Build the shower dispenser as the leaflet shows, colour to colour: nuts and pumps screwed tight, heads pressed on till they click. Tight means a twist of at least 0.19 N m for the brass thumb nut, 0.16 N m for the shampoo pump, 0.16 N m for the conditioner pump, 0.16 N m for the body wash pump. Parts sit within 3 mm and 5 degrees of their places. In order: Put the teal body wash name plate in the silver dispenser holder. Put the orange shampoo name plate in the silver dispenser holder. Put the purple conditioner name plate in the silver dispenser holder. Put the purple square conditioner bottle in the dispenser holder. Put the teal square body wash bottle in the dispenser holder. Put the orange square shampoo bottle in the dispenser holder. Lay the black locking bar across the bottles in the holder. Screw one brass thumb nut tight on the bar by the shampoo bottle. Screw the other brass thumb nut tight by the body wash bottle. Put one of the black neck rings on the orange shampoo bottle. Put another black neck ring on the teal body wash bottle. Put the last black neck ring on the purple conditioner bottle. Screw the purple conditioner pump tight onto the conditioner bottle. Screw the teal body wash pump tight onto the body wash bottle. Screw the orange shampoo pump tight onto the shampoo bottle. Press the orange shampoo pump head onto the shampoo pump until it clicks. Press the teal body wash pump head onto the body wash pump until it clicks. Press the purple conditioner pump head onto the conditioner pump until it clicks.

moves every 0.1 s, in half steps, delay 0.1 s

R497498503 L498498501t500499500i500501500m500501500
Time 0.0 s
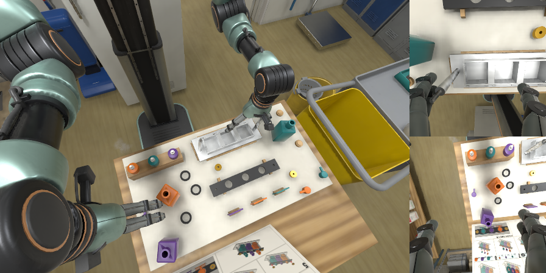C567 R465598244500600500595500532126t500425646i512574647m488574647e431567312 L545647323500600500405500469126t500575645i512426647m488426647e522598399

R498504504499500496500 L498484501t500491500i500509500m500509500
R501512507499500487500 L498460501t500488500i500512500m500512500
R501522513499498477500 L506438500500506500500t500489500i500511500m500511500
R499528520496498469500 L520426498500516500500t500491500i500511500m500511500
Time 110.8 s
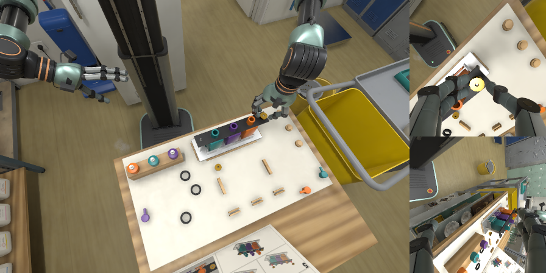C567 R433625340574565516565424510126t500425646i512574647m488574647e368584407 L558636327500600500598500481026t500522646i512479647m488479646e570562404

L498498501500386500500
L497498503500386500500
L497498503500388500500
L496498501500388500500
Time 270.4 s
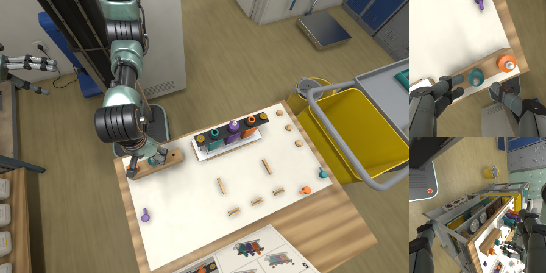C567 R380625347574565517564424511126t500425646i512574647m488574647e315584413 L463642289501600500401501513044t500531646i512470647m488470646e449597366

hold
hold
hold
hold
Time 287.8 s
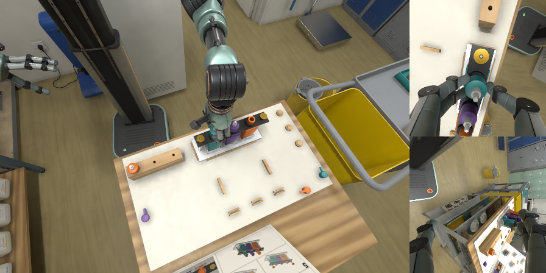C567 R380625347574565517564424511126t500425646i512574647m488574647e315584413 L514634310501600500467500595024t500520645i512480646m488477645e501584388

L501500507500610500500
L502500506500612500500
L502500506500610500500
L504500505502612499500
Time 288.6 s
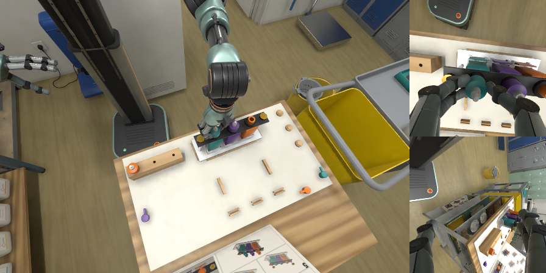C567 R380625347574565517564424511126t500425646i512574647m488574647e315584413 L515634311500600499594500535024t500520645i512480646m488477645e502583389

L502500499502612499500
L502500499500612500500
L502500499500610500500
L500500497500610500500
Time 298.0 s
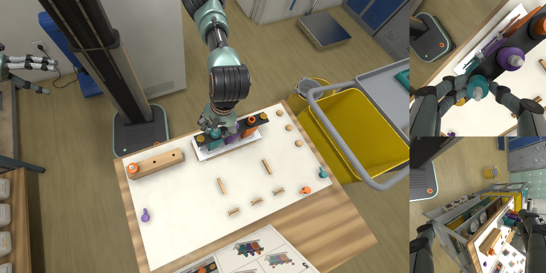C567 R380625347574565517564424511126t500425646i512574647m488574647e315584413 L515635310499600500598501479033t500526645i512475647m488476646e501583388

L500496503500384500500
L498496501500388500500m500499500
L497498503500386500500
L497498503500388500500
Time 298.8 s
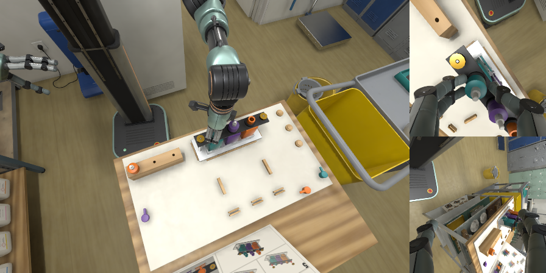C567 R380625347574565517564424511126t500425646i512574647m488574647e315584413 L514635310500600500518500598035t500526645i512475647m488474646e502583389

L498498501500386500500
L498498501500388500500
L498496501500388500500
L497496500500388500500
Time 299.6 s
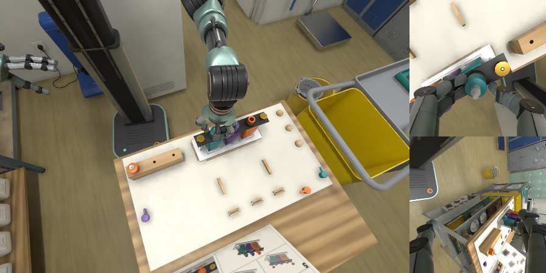C567 R380625347574565517564424511126t500425646i512574647m488574647e315584413 L514635310500600500400500496035t500526645i512475647m488474646e501584388

L498498501500386500500
L498498501500384500500
L498498501502388499500
L500498500502386499500
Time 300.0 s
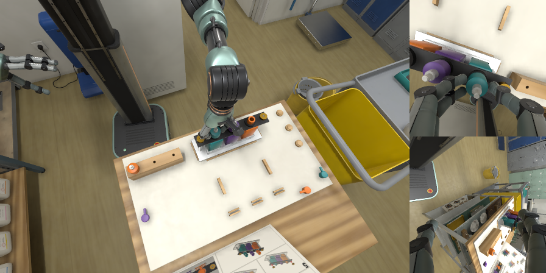C567 R380625347574565517564424511126t500425646i512574647m488574647e315584413 L514635310500600500436500423035t500526645i512475647m488474646e501584388

L500498500500392500500
L498498501500434500500
L498498501500476500500
L498498501
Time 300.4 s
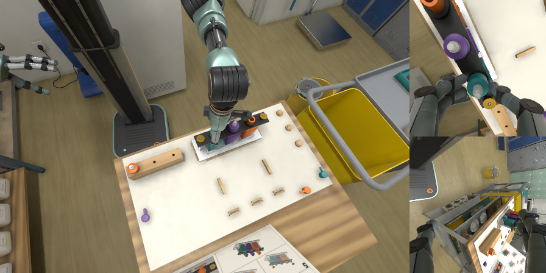C567 R380625347574565517564424511126t500425646i512574647m488574647e315584413 L514635310500600501492501400035t500526645i512475647m488474646e501584387

hold
Lt500496500i500504500m500504500
Lt500495500i500505500m500505500
L498498501499500498500i500505500
Lt500499500i500505500m500505500
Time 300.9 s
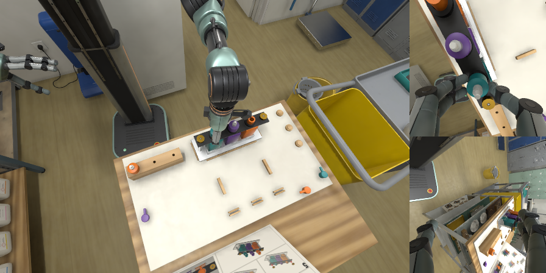C567 R380625347574565517564424511126t500425646i512574647m488574647e315584413 L514635309500600500492500400029t500523646i512478647m488477646e501584387

L497498503500506500500t500501500i500500499m500505500
L497498503500546500500m500505500
L497500503500588500500t500498500i500502500m500500499
L497500503500610500500t500491498i500507499m500503499
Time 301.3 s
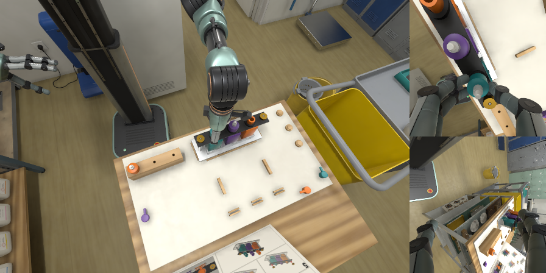C567 R380625347574565517564424511126t500425646i512574647m488574647e315584413 L514635310500600500470500405028t500525646i512478646m488482647e501584388

L498498501500614500500t500485495i500512497m500506497
L498498501500614500500t500485494i500513496m500508497
L498498501500616500500t500488495i500512496m500507498
L498498501498612501500t500487496i500514496m500508498
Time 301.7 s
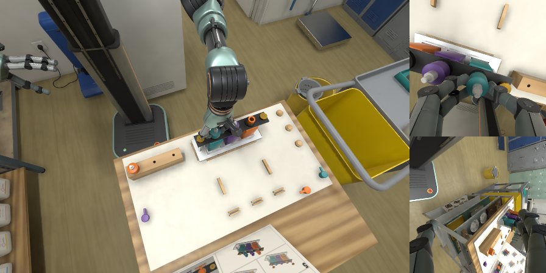C567 R380625347574565517564424511126t500425646i512574647m488574647e315584413 L514635310500600500409500458024t500522645i512478647m488482646e501584388

L497498503498616501500t500490497i500512497m500506499
L497498503500614500500i500512496
L497498503500616500500
L496498501500614500500t500488496i500513496m500507498
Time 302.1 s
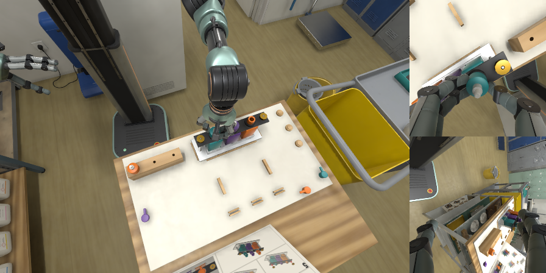C567 R380625347574565517564424511126t500425646i512574647m488574647e315584413 L515635310500600500409500541025t500522645i512478647m488482646e501584388

L496498501500612500500t500486495i500515495m500508497
L496498501500616500500t500485494i500516494m500510496
L494498502501614502500i500516495
L494498502501616502500m500509497
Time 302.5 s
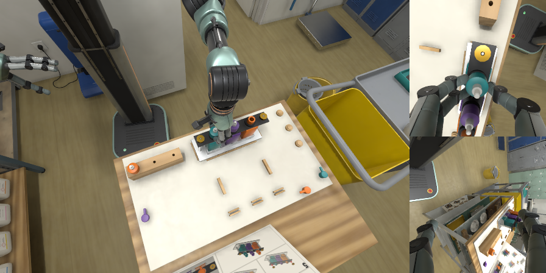C567 R380625347574565517565424511126t500425646i512574647m488574647e315584413 L515635310500600500470500595024t500521645i512478647m488482646e501584388

L495496504501612502500
L494496505500614500500
L494498505500616500500
L494498505501612502500
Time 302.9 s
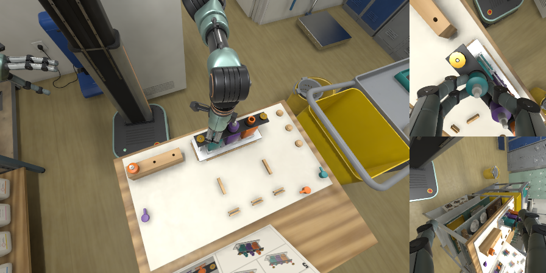C567 R380625347574565517564424511126t500425646i512574647m488574647e315584413 L515635309500600500551500586024t500521645i512478647m488482646e501584388

L495498507503614500500
L495498507502614499500
L497498505500614500500
L497498505500614500500
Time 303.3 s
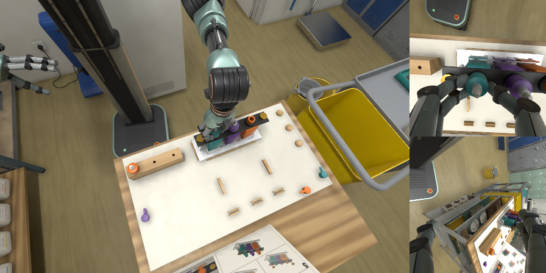C567 R380625347574565517564424511126t500425646i512574647m488574647e315584413 L515635309500600500596500529024t500521645i512478647m488482646e501584388

L498498507502616499500
L498498507502616499500
L501498507502616499500
L501498507500616500500
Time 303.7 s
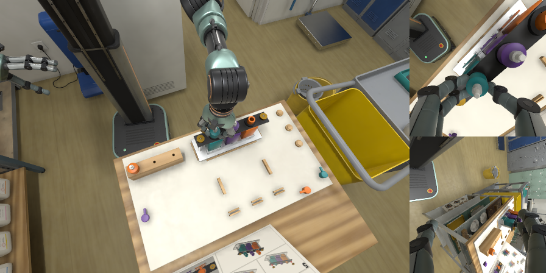C567 R380625347574565517564424511126t500425646i512574647m488574647e315584413 L514636309500600500579500439024t500521645i512478647m488482646e500584387

L501498507500606500500
L502498506502566499500
L504498505500524497500
hold
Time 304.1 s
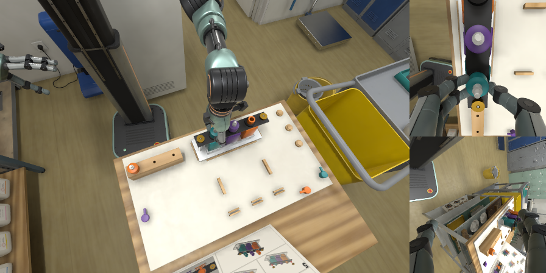C567 R380625347574565517564424511126t500425646i512574647m488574647e315584413 L514636309500600500531500405024t500522645i512479647m488483646e500584387

L502496506500500500500
hold
hold
Lt500488496i500512496m500506498
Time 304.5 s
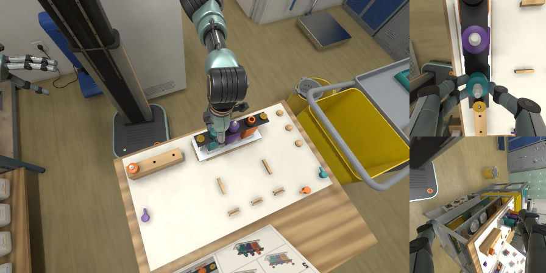C567 R380625347574565517564424511126t500425646i512574647m488574647e315584413 L514636309500600500528500404024t500522645i512479647m488483646e500584388

Lt500496499i500504499m500502500
Lt500501500i500499500m500499500
L501498504502490499500t500502500i500498500m500498500
L503498503502452499500t500503500i500496500m500496500
L503498503500412500500m500496500
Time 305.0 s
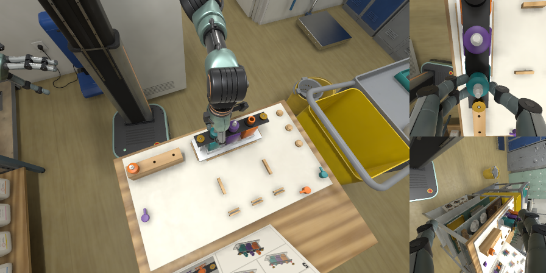C567 R380625347574565517564424511126t500425646i512574647m488574647e315584413 L514635309500600500535500406028t500525646i512477647m488481646e500584387

L501498504500394500500t500502500i500497500
L500498503500392500500t500500499
L500498503500390500500
L498498504500390500500
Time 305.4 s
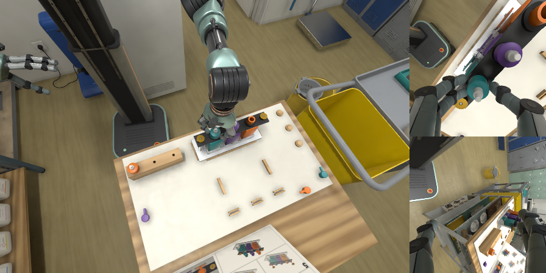C567 R380625347574565517564424511126t500425646i512574647m488574647e315584413 L515635310500600500590500457033t500527645i512474647m488478646e501584387

L497498503502390499500
L498498501502392499500
L498498501500392500500
L498498504500392500500
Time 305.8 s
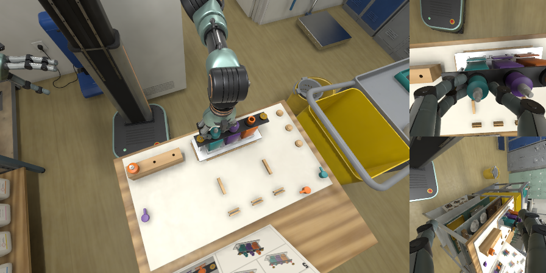C567 R380625347574565517564424511126t500425646i512574647m488574647e315584413 L515636310500600501593500536033t500526645i512474647m488478646e501584387

L498498504500390500500
L498498504500390500500
L498498501500392500500m500502499
L498498501500392500500
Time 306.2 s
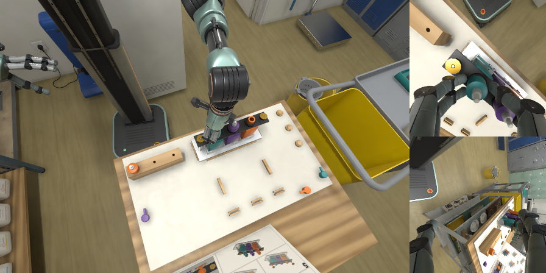C567 R380625347574565517564424511126t500425646i512574647m488574647e315584413 L515636310499600500530500596034t500526645i512474647m488476647e501584388

L497498503500390500500m500503499
L497498503500390500500m500503499
L497496503500392500500
L496496501500390500500
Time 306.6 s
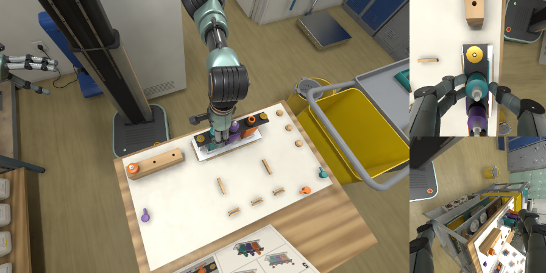C567 R380625347574565517564424511126t500425646i512574647m488574647e315584413 L514636310499600500460500591033t500526645i512474647m488477646e501584388

L496498501502392499500
L497498500500390500500
L498498501500392500500m500502500
L498498501500392500500
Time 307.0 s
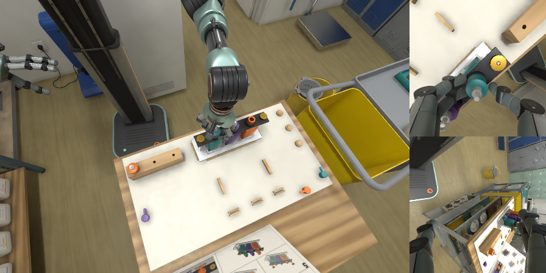C567 R380625347574565517564424511126t500425646i512574647m488574647e315584413 L514636310499600500403499525033t500526645i512474647m488478646e501584388

L497498500499390498500
L497496500499390498500m500500501
L498498501500392500500m500499500
L500498500500398500500
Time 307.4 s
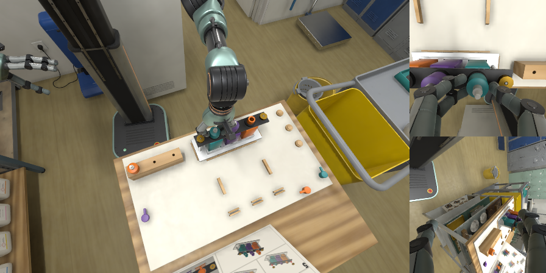C567 R380625347574565517564424511126t500425646i512574647m488574647e315584413 L514635310500600499411500455033t500526645i512474647m488478646e501584388

L500498500500436500500t500500501m500497500
hold
Lt500501501
hold
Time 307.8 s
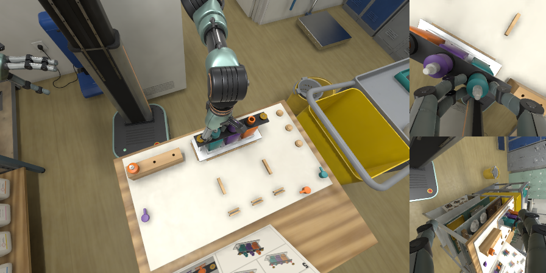C567 R380625347574565517564424511126t500425646i512574647m488574647e315584413 L514636310500600500434500425034t500526646i512474647m488476646e501584388

Lt500496500i500505500m500503501
L496496501502500499500t500494500i500506500m500504501
hold
L497498500500498500500t500497499i500502499m500502499
Lt500490496i500508497m500507497
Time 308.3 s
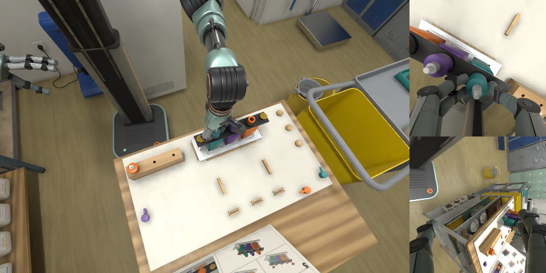C567 R380625347574565517564424511126t500425646i512574647m488574647e315584413 L514635310500600500434500425028t500523646i512477647m488478647e500584388

Lt500483493i500514495m500513495
L497498503500506500500t500482493i500515495
L497498503500538500500t500481492i500516494m500514495
L497496503500574500500t500481492m500514495
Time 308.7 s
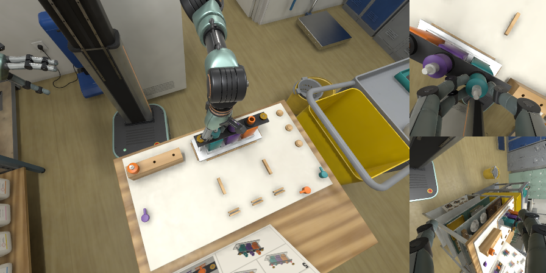C567 R380625347574565517564424511126t500425646i512574647m488574647e315584413 L514636310500600500427500432025t500521645i512479646m488480646e500584388

L497496503500592500500t500480492i500517494m500515495
L497498503500594500500
L497498503500596500500
L497496503500596500500
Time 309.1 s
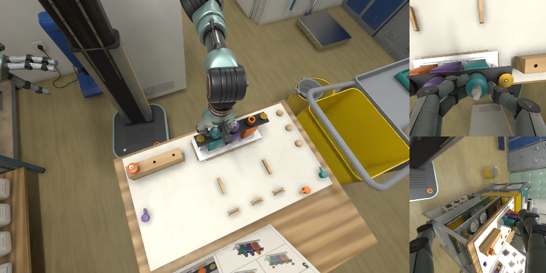C567 R380625347574565517564424511126t500425646i512574647m488574647e315584413 L514636310500600500400500495024t500521645i512479646m488480646e500584388

L498496504500594500500
L498498504500594500500
L497498503500592500500
L497496503500588500500
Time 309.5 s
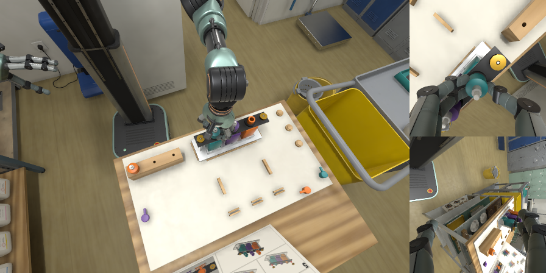C567 R380625347574565517564424511126t500425646i512574647m488574647e315584413 L514636310501600500420501560024t500521645i512479646m488480646e500584388

L497496503500556500500
hold
hold
hold
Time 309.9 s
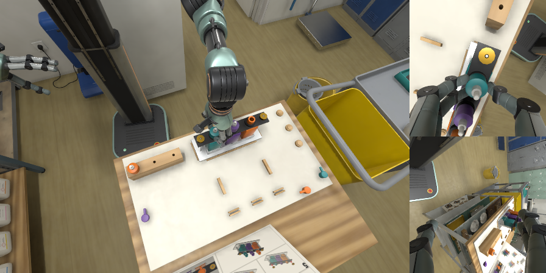C567 R380625347574565517564424511126t500425646i512574647m488574647e315584413 L514636310501600500437501578024t500521645i512479646m488480646e501584388

L497496503500538500500
L497498503501572502500
L497496503501554502500
L497496503500520500500
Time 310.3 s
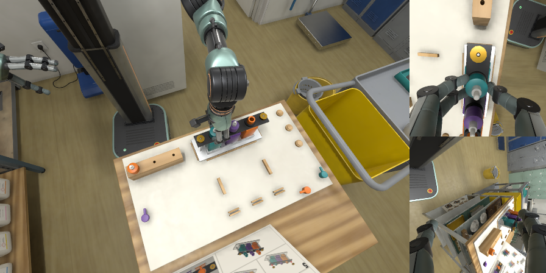C567 R380625347574565517564424511126t500425646i512574647m488574647e315584413 L514636310500600500464500593024t500521645i512479646m488480646e501584388

Lt500482493i500516495m500514496
hold
L497496503500504500500
L497496503500524500500
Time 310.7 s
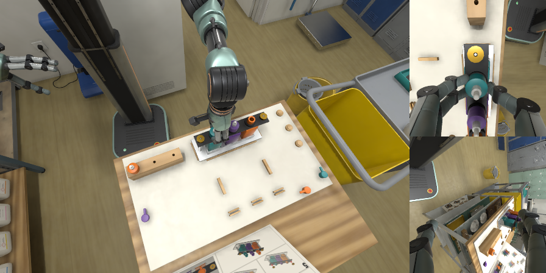C567 R380625347574565517564424511126t500425646i512574647m488574647e315584413 L514636310500600500468500595024t500521645i512479646m488480646e501584388

L497498503500540500500
L497498503500532500500
hold
Lt500483494i500515495m500513496
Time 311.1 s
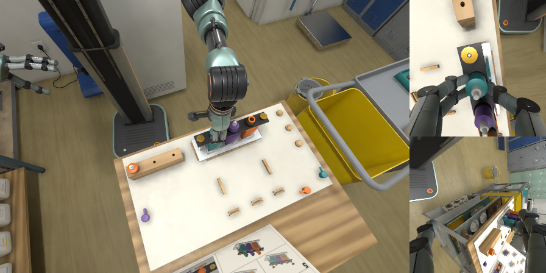C567 R380625347574565517564424511126t500425646i512574647m488574647e315584413 L515636310500600499487501599024t500520645i512479646m488480646e501584389

hold
Lt500487495i500512496m500509497
Lt500496498i500504499m500503499
Lt500501500i500499500m500499500
Lt500502500i500498500m500498500
Lt500503500i500497500m500497500
L496496501t500504500i500496500m500496500
Lt500507500i500493500m500492500
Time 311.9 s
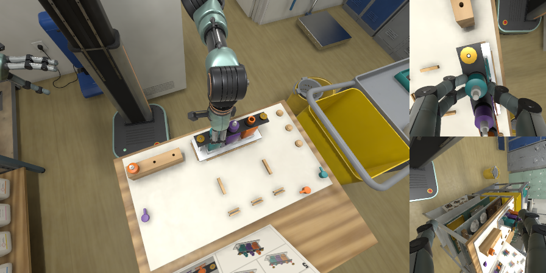C567 R380625347574565517564424511126t500425646i512574647m488574647e315584413 L514636310500600500488500599031t500524645i512475646m488476646e501584388

Lt500507500i500495500m500492500
Lm500495500
hold
hold
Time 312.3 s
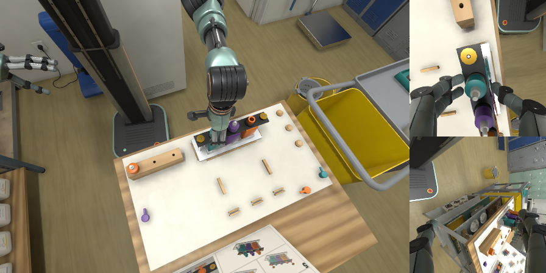C567 R380625347574565517564424511126t500425646i512574647m488574647e315584413 L514636310500600500488500599044t500531645i512470647m488469647e501584388

hold
L497496503m500501500
L489480499500496500500
L473468494500490500500
L444480485500478500500
L415500476500466500500
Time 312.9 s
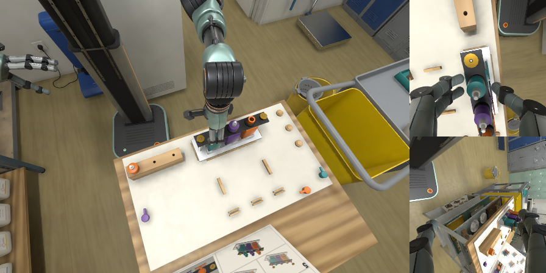C567 R380625347574565517564424511126t500425646i512574647m488574647e315584413 L508632309500600499479501598044t500531645i512470647m488470647e498586386

L401510472500460500500
L397512471500458500500
L401514472500458500500
L401516472500458500500
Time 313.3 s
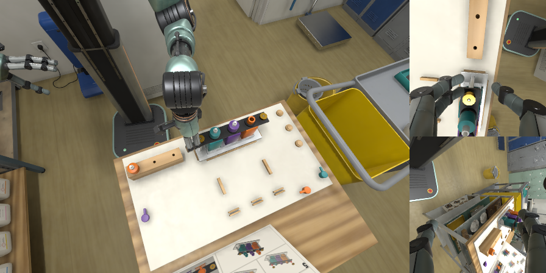C567 R380625347574565517564424511126t500425646i512574647m488574647e315584413 L487635302500600499450500587044t500531645i512470647m488470647e476596379

L408514474500462500500
L411514475500464500500
L430510481500472500500
L453506488500480500500
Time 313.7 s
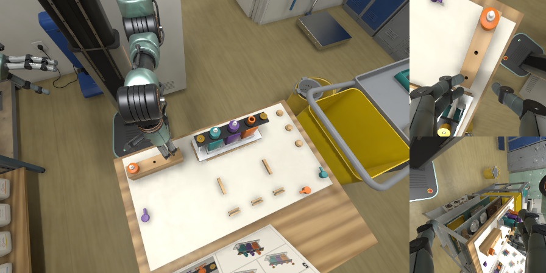C567 R380625347574565517564424511126t500425646i512574647m488574647e315584413 L469638297500600500430500571044t500531645i512470647m488470647e454599373

L478502496500490500500
hold
hold
hold
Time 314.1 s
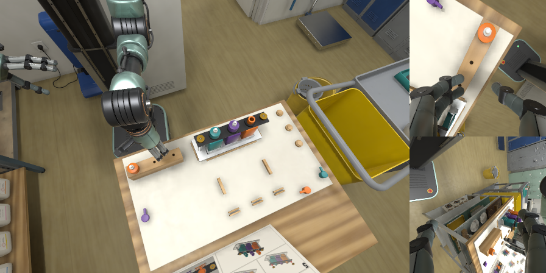C567 R380625347574565517564424511126t500425646i512574647m488574647e315584413 L466638296500600500427500568044t500531645i512470647m488470647e451599372

hold
hold
hold
L503500503
L503500503
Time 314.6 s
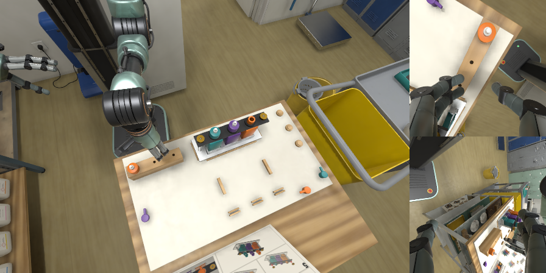C567 R380625347574565517564424511126t500425646i512574647m488574647e315584413 L466638296500600500427500568044t500531645i512470647m488470647e451599372

hold
hold
hold
B499502496
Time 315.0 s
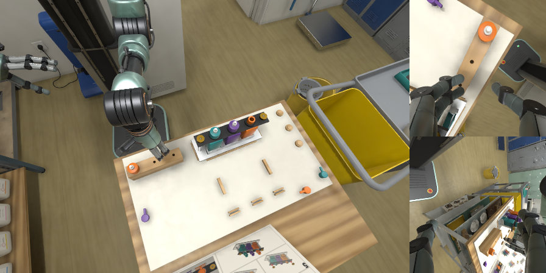C567 R380625347574565517564424511126t500425646i512574647m488574647e315584413 L466639297500600500427500568044t500531645i512470647m488470647e451599372

B498508485
B496516470
B494523455
B492530442
